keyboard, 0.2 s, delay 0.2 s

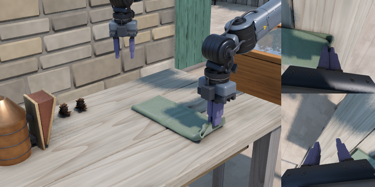R -70 398 1232, 0 100 0, 99 0 -10, 44. L 194 485 875, 0 100 0, 63 0 -78, 5. Base. Camera 520, -1 41 91, 100 3 0

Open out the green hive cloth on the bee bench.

R> d17 f4 s18 q6 L> z39
